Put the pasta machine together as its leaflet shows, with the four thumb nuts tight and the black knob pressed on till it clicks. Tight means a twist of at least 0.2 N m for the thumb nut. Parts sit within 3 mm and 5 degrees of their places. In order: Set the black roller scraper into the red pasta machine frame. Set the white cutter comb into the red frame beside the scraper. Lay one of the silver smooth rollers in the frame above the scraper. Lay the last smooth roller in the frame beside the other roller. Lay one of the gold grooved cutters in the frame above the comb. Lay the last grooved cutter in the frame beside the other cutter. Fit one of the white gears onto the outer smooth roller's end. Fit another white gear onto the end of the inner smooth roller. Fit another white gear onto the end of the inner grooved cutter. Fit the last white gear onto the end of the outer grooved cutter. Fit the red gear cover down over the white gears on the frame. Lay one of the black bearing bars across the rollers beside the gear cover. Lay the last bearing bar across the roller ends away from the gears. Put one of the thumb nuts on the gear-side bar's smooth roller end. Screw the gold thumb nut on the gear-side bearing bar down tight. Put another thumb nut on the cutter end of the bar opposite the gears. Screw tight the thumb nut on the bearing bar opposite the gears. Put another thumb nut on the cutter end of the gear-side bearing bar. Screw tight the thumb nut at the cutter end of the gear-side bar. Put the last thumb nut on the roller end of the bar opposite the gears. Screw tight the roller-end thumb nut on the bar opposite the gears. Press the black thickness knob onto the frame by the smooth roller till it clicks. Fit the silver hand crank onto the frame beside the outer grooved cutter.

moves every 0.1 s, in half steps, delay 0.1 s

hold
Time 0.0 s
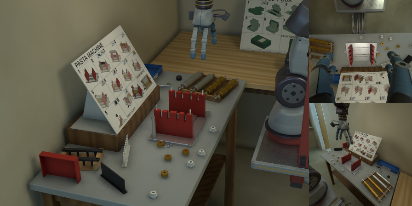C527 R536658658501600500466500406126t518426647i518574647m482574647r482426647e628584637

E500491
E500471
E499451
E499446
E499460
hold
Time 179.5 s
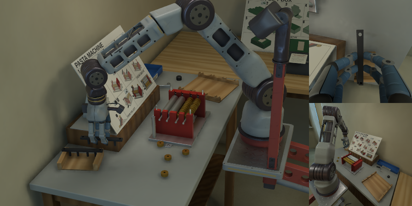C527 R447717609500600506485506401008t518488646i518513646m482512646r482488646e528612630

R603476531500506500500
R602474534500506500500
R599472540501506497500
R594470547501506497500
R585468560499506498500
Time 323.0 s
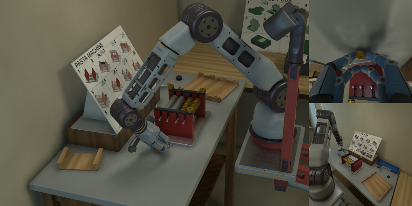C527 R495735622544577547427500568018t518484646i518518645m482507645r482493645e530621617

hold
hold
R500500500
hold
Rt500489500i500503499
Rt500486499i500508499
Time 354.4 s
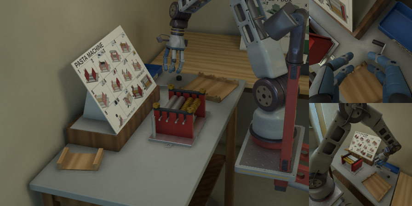C527 R509714744480594471458519589032t518476647i518524647m482525647r482475647e567609696

R524532599505478525500
R525532601507478524500
R524534590507480521500
R518540572506484519500
R511542547505490513500
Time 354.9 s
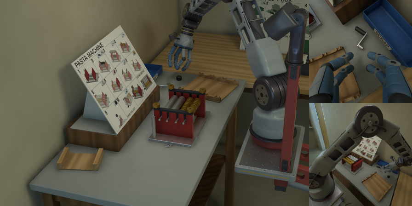C527 R515722768467589470439504579032t518476647i518524647m482525647r482475647e570621713

R507538524
R502524508501498502500
R501512502
hold
hold
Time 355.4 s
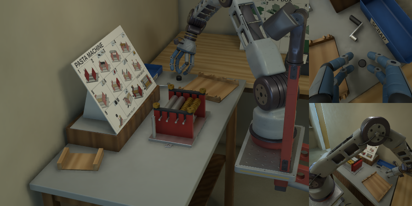C527 R516729773464588470436500577032t518476647i518524647m482525647r482475647e570624717

R495512499
R488522500
R487532498
R492534498
R494528497
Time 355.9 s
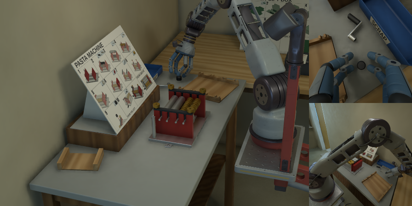C527 R514734773464588470436500577032t518476647i518524647m482525647r482475647e568627719

R496518498
hold
R500506500
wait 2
R500502500t500505499i500496500m500496500r500503500
R500498500t500506499i500495500m500495500r500505500
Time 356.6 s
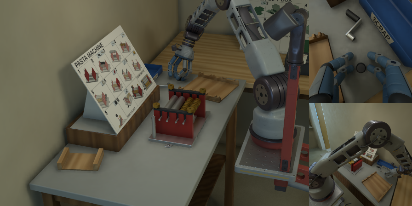C527 R514736772464588470436500577032t518476647i518524647m482524647r482475646e567628720

Rt500506500i500495500m500495500
R499500498t500504500i500495500m500495500r500505500
Rt500504500i500495500m500495500r500505500
R500500500t500505500i500495500m500499500r500499500
Rt500505500i500495500r500499500
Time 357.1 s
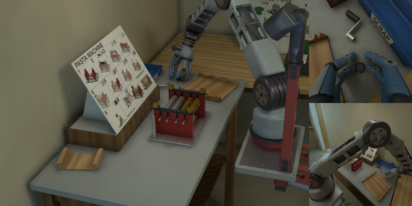C527 R514736772464588470436500577014t518486646i518516647m482519647r482480647e567628719

Rt500505500i500495500
Rt500505500i500495500
Rt500505500i500494500
Rt500505500i500494500
Rt500504500i500494500
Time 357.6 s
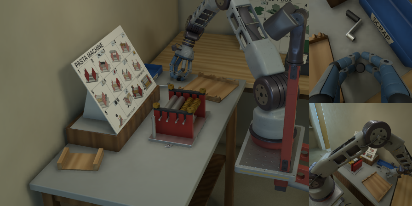C527 R514736772464588470436500577000t518494647i518508647m482519647r482479647e567628719

Rt500505498i500492496m500490497r500510497
Rt500513492i500479488m500477490r500523491
Rt500521486i500468478m500465481r500535482
Rt500523485i500466476m500463479r500537480
Ri500467476
Rr500536480
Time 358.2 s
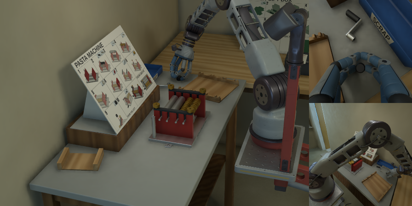C527 R514736772464588470436500577000t518496645i518505646m482516646r482482646e567628719

R500496500
R498480497i500467477
R497460490
R493444472500496500500
R491434452500494500500
R485432430500490500500
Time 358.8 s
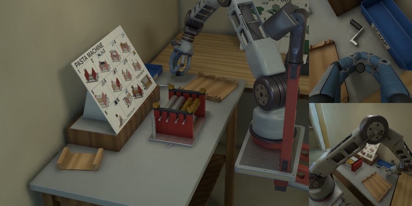C527 R512726767465588469434500575000t518496645i518505646m482516646r482482646e568621713

R483434418500490500500
R481438410500488500500
R481442407500488500500
R480448405500488500500
R478454402499488498500
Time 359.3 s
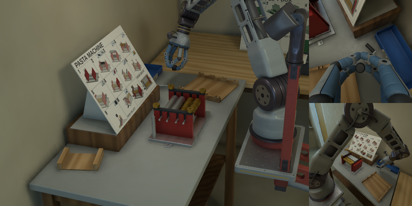C527 R508710744468589467427499569000t518496645i518505646m482516646r482482646e570607694

R477458400497488499500
R478464397498490501500
R480470396498490501500
R477474396500488500500
R476476394500488500500
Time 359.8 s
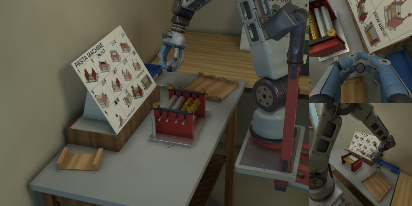C527 R503702719471589464422500562000t518496645i518505646m482516646r482482646e573600680

R476476394498488501500
R477476396497490499500
R477476396498490501500
R478476393498488501500
R478478393498488501500
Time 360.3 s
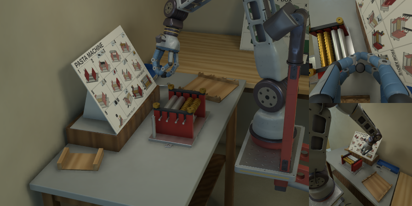C527 R496695689475588461415500553000t518496645i518505646m482516646r482482646e577594663

R476480394500490500500
R478484393500490500500
R478490393498488501500
R476496394498488501500
R477506391497488499500
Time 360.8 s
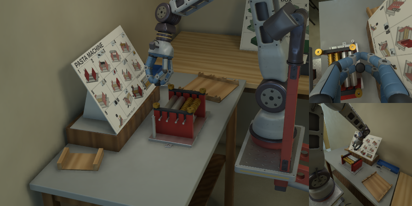C527 R491692664479589459411499545000t518496645i518505646m482516646r482482646e581593655

R477514391497490499500
R476522394498490501500
R478530402498490501500
R485546426498492501500
R489556453498494501500
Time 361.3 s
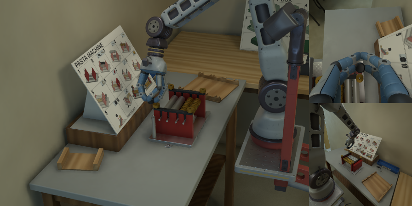C527 R485697637483589457407500536000t518496645i518505646m482516646r482482646e577593650

R494552478
R498538492500500500500
R501520502
hold
hold
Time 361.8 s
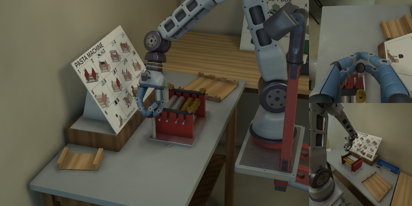C527 R485707632484588456406500535000t518496645i518505646m482516646r482482646e570595649

R500500500
hold
R502500503
R502500508
R504500511
R504502511
R504502511
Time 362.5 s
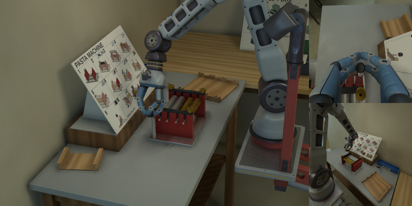C527 R485707634484588456406500535000t518496645i518505646m482516646r482482646e570595650

R504502511498500501500
R504500511
R504500511
R504502511
R504504511
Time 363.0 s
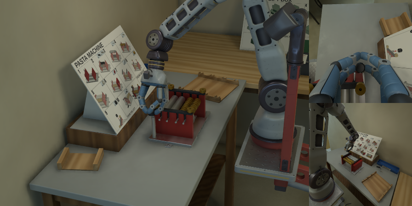C527 R486707637483588455406500535000t518496645i518505646m482516646r482482646e570595651

R504504511
R505504509
R503506505
R501510502
R500512500
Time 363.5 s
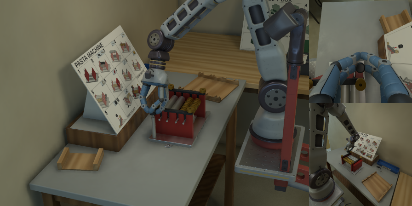C527 R487709639483588455406500535000t518496645i518505646m482516646r482482646e570595652

R500512500
R498512501
R498512501
R500512500
R500510500
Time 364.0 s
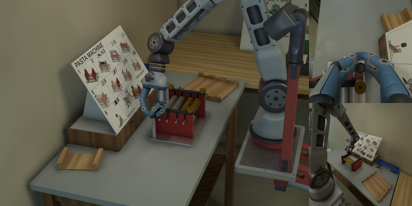C527 R487711639483588455406500535000t518496645i518505646m482516646r482481646e568595652

R500510500
R500500500
hold
hold
hold
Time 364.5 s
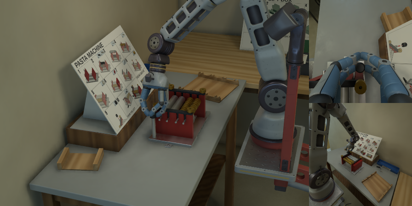C527 R487712639483588456406500535000t518496645i518505646m482516646r482481646e568595652

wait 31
Rt500518488i500472481m500469483r500532483
Rt500502496i500490493m500484493r500518493
Rt500486501i500511500m500502500r500501500
Rt500482502i500518502m500507501r500496501
Rm500507501r500496501
Rm500506501r500496500
